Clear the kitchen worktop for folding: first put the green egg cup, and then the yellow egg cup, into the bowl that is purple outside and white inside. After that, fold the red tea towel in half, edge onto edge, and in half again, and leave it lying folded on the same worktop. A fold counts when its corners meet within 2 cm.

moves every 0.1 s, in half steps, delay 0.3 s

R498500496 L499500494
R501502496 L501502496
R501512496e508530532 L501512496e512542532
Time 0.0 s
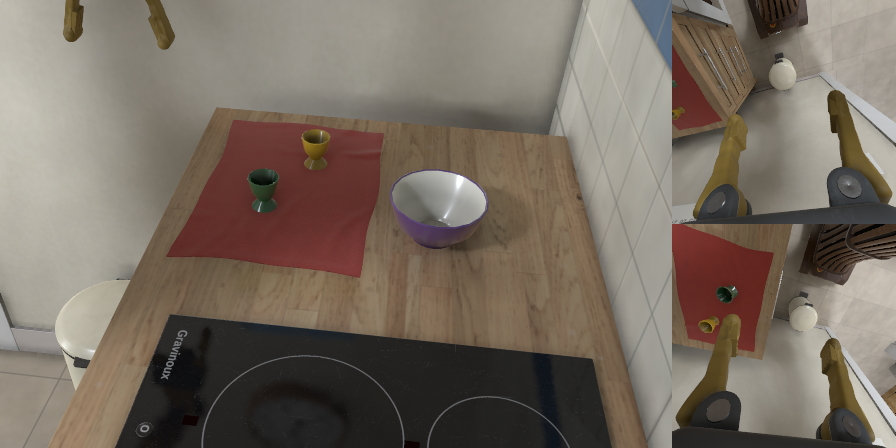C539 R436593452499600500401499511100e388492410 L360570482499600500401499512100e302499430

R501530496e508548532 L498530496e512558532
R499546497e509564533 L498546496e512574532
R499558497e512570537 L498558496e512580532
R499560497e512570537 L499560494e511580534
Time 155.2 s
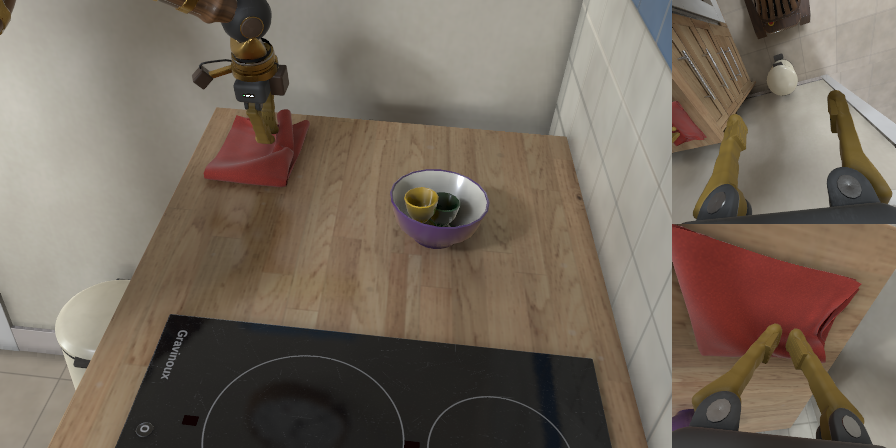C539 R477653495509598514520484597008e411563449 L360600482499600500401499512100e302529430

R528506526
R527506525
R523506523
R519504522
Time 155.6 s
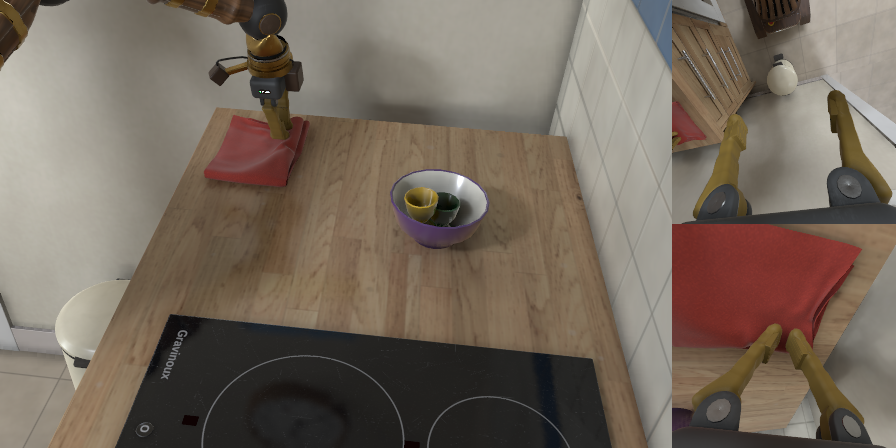C539 R482654500510598514520484597008e416570450 L360600482499600500401499512100e302529430

R517504518
R512504515
R507506507
R501502503502500501500
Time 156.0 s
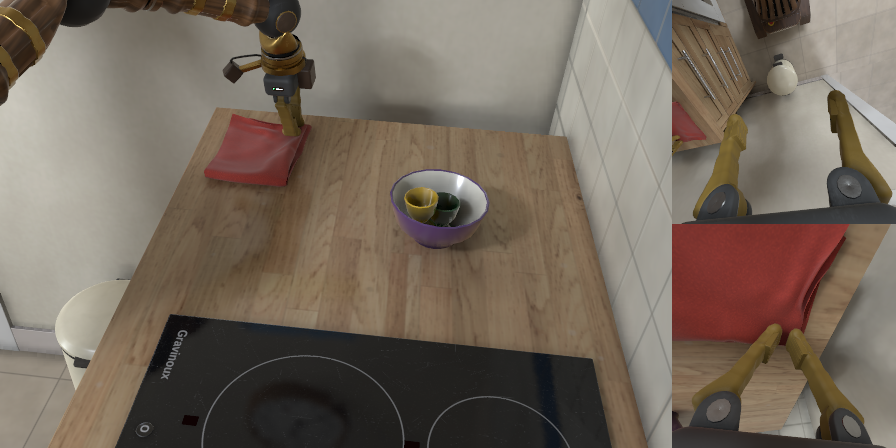C539 R487656506510598514520484597008e424577450 L360600482499600500401499512100e302529430

hold
R497492493
R497482493
R496470492
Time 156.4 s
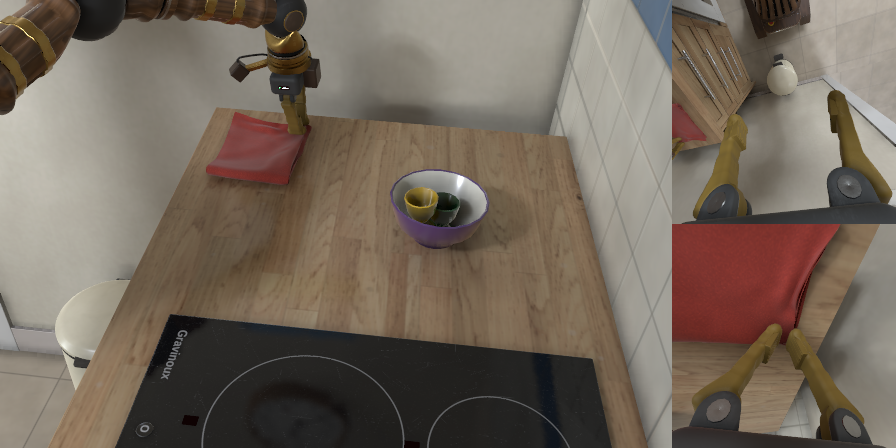C539 R488657508510598514520484597008e426580450 L360600482499600500401499512100e302529430

R494460491
R493456488
R495456489
R497470491
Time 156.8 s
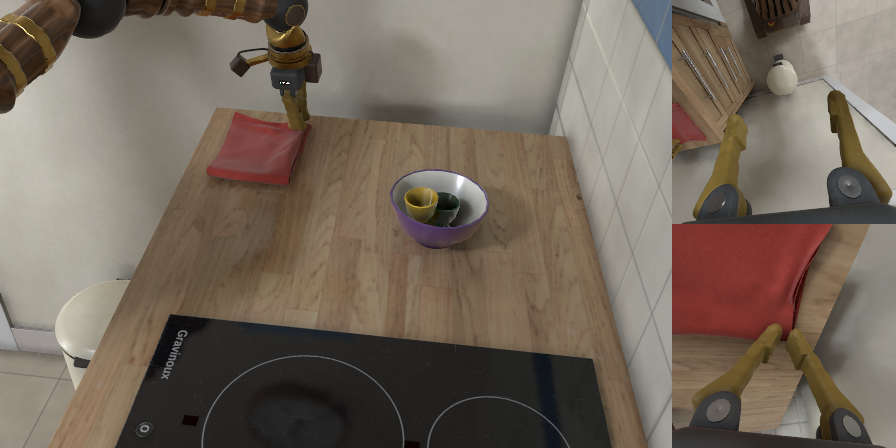C539 R488654508510598515520484597008e427579449 L360600482499600500401499512100e302529430

R496484492
hold
hold
hold
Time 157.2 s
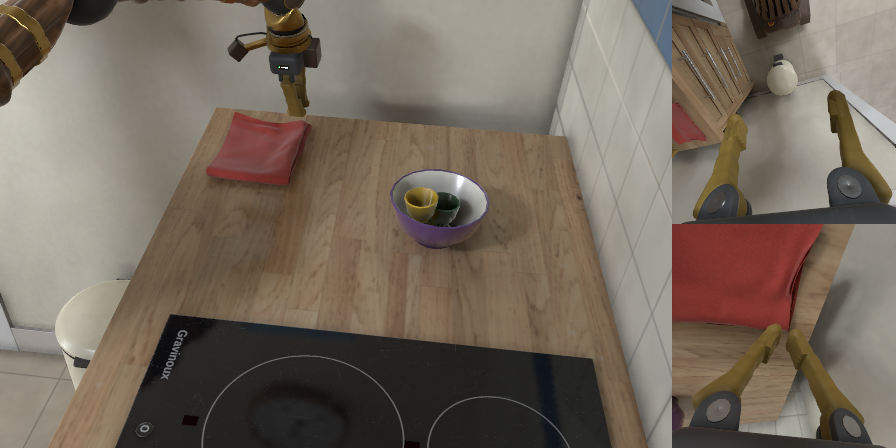C539 R488647508510598515520484597008e425575449 L360600482499600500401499512100e302529430

hold
Re528532497
Re536522490
Re543516486
R498496492e547516483
Re547520483
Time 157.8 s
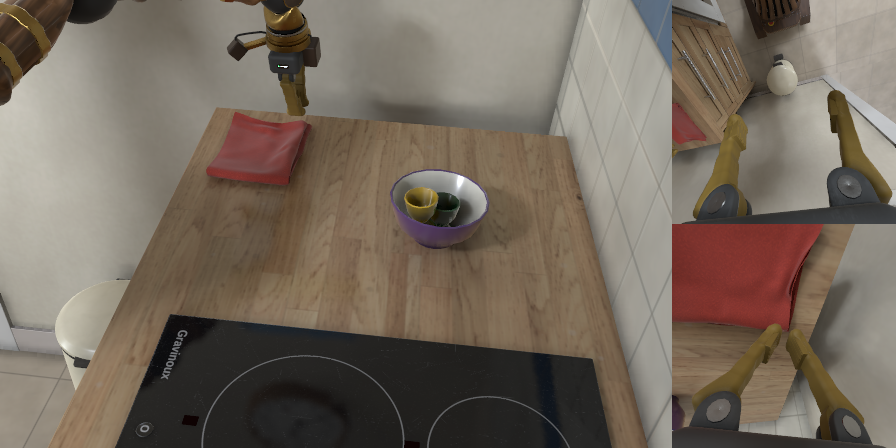C539 R488648508510598514520484597008e426573448 L360600482499600500401499512100e302529430

Re546524485
Re543528486
Re544534488
Re541538489
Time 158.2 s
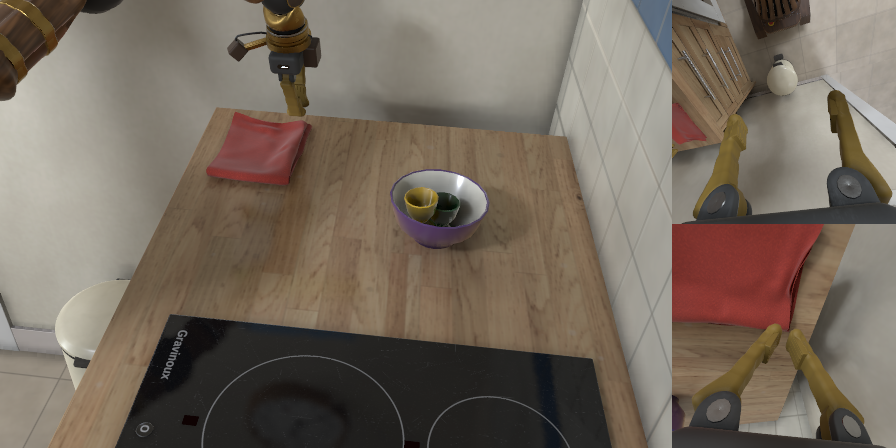C539 R488648508510598515520484597008e431569445 L360600482499600500401499512100e302529430

R494496491499500497500e533536493
R484498494498500492500e507530507
R469498499496502485500
R452498504493502474500
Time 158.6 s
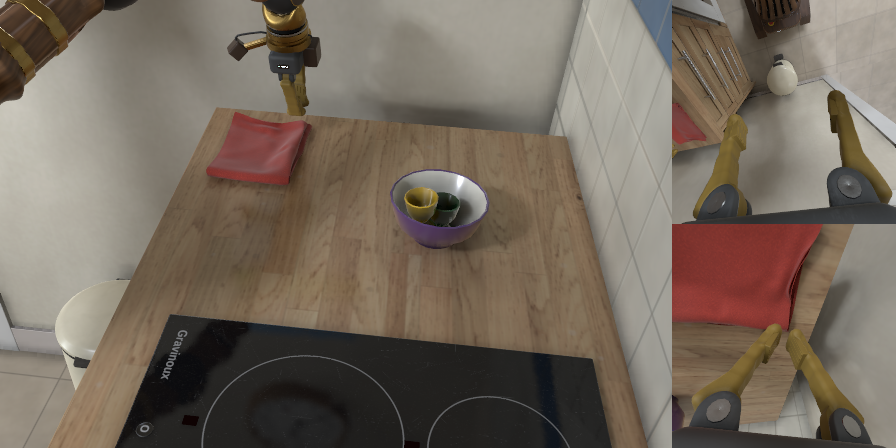C539 R488648508510598515520484597008e439566439 L360600482499600500401499512100e302529430

R435498507492502466500
R427496509491502460500
R422496508489504459500
R424496509489504459500
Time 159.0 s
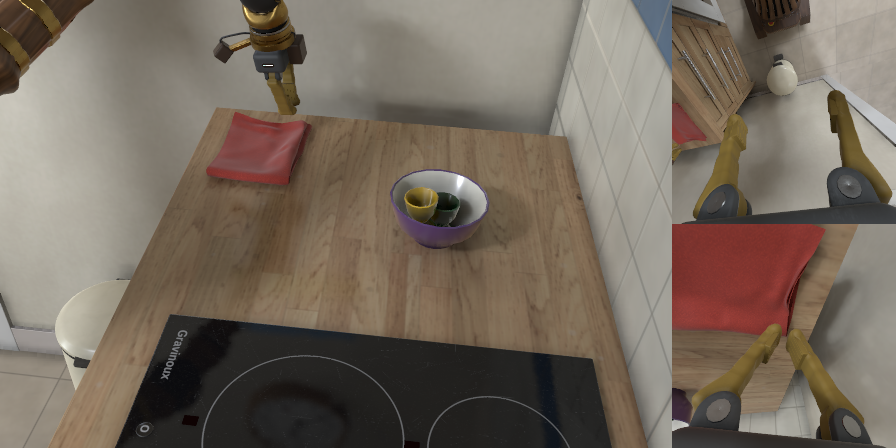C539 R483648509520597512519484597008e435563440 L360600482499600500401499512100e302529430

R428498507491504460500
R439498505492502466500
R456496502493502474500
R474496499
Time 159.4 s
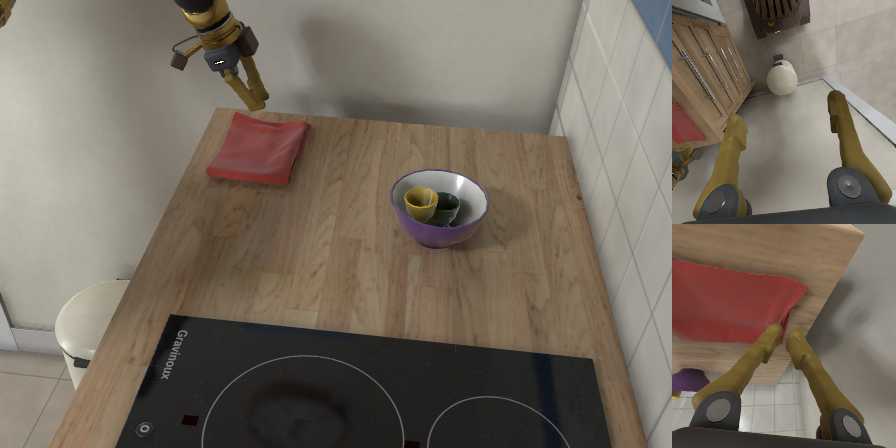C539 R470647511543590506517486597008e413560447 L360600482499600500401499512100e302529430

hold
hold
hold
hold
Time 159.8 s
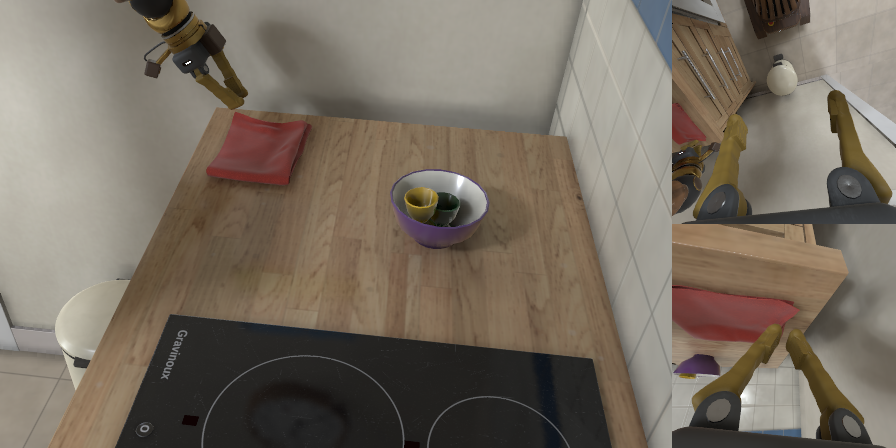C539 R463647513555583502516487598008e397563450 L360600482499600500401499512100e302529430

R499500494e533532512
Re548524508
Re560518504
Re565518503
Re568520499
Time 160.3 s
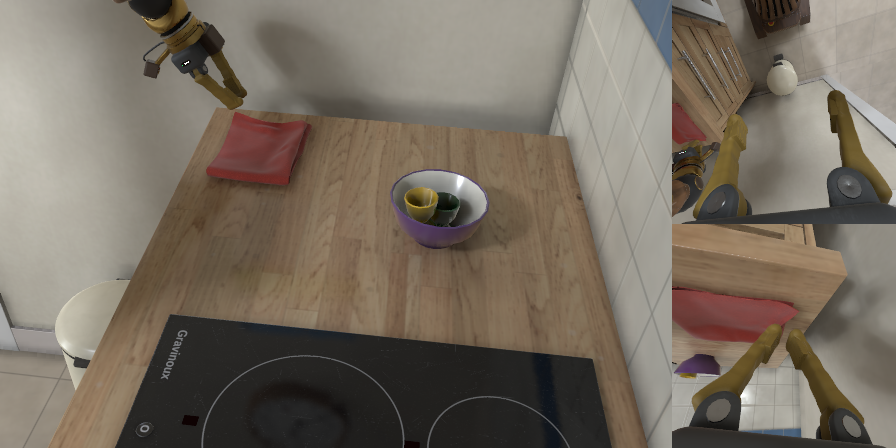C539 R463647513555583502516487598008e398563450 L360600482499600500401499512100e302529430

Re569526501
R499496494e569530501
Re569536501
R496496495501498498540e560538504
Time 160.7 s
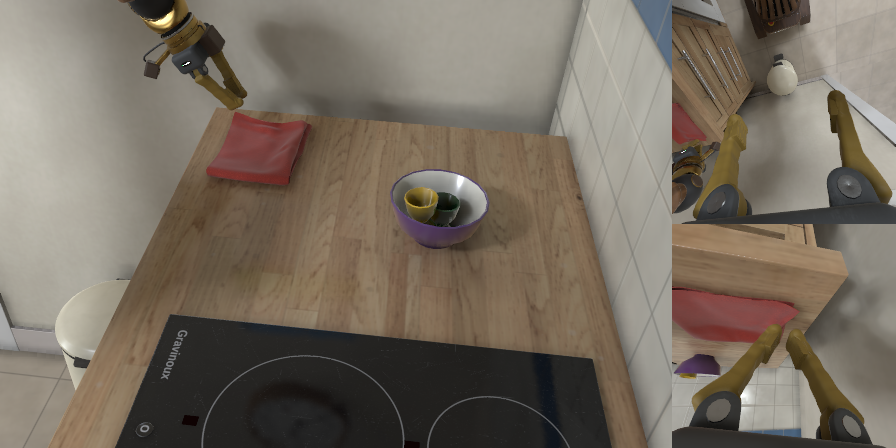C539 R463647513555583502517487598008e406560448 L360600482499600500401499512100e302529430

R484496499499500494540e528544512
R466496501499500490540
R442496504498500482540
R422496508498500477529
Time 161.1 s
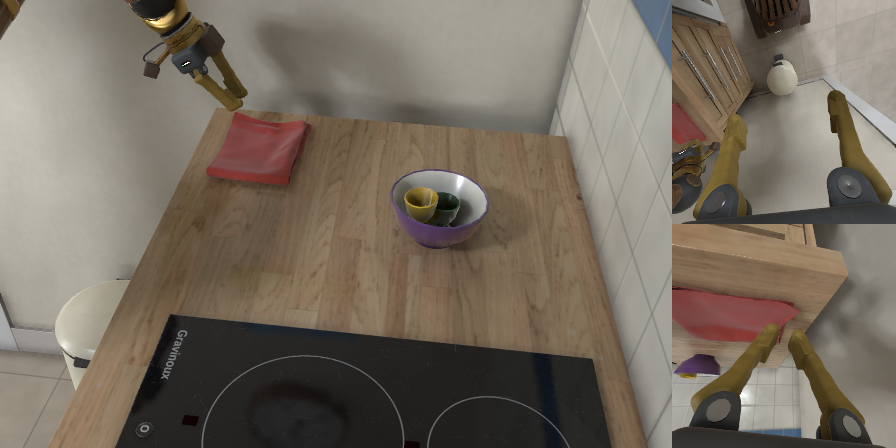C539 R463647512556583502516487598022e417558445 L360600482499600500401499512100e302529430

R412496509496500473500
R413496507498500474500
R427496504497500479500
R448496502498500484500
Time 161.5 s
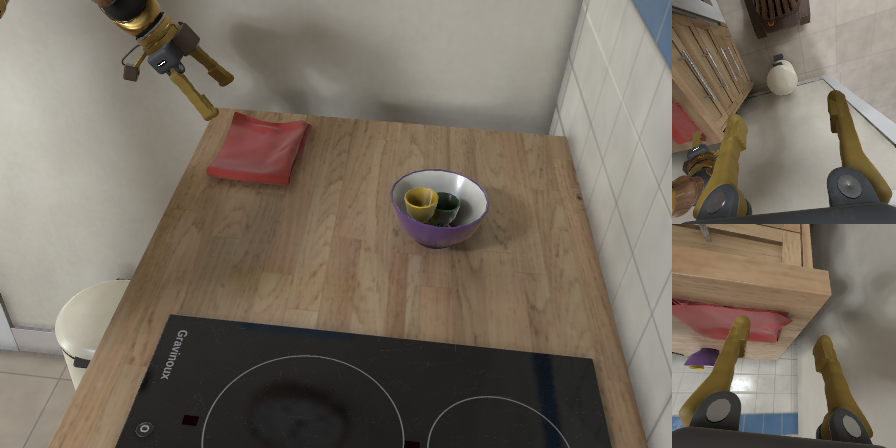C539 R453647514564577501515486598080e410559447 L360600482499600500401499512100e302529430

R472498498
hold
hold
hold
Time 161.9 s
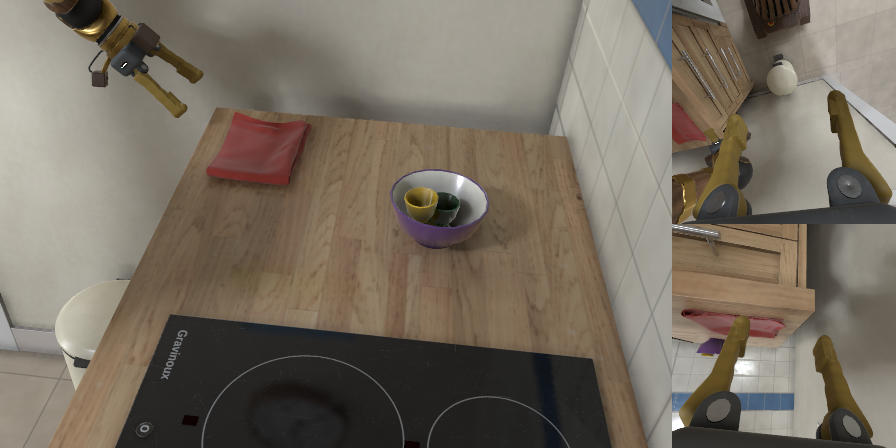C539 R441646516573569499514486598080e396563450 L360600482499600500401499512100e302529430

hold
hold
R501496496
hold
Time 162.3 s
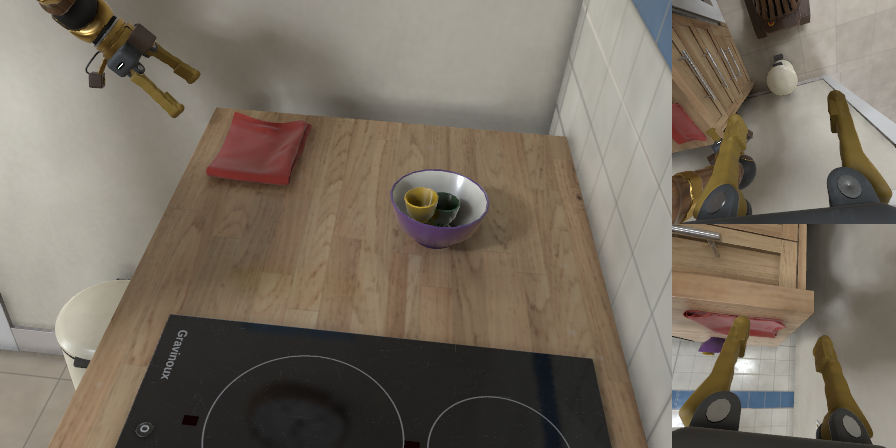C539 R441647516573568499514486598080e395564450 L360600482499600500401499512100e302529430

hold
hold
hold
hold
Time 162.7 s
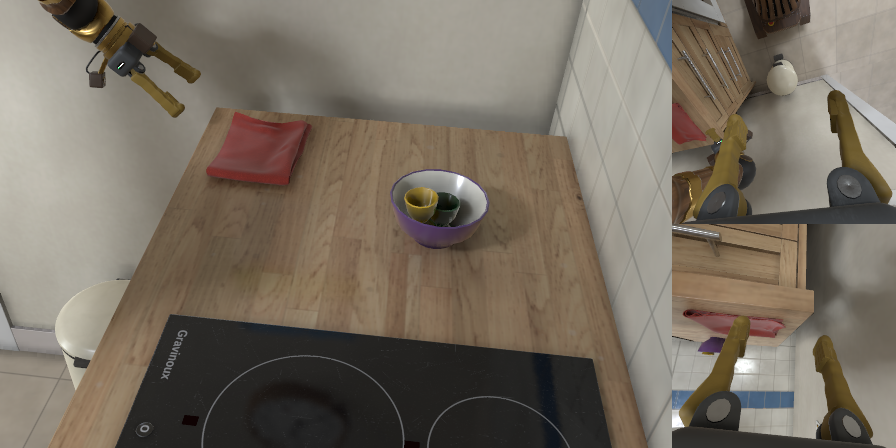C539 R441646516573568499514486598080e395564450 L360600482499600500401499512100e302529430

done
